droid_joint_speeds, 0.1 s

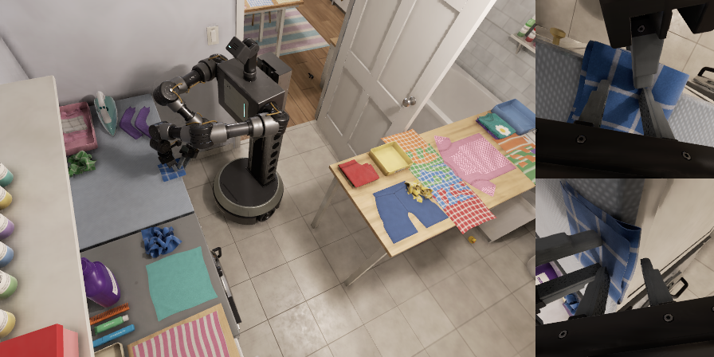R joints 100 -12 -130 118 -70 -55 119, 499 2 840, 72 22 -66, -63 -19 -75, 39. L joints 99 -10 -117 63 -72 30 -23, 538 -10 857, -17 2 -99, 10 99 1, 38. Torso joints 679. Base. Camera 853 997 2238, -41 -39 -83, -78 62 9

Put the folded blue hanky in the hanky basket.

[0.01, 0.12, 0.15, -0.02, -0.01, 0.05, -0.19, 0.69, -0.02, 0.01, 0.00, 0.01, 0.01, -0.02, 0.00, 0.66, 0.010, 0.000, 0.000, 0.00]
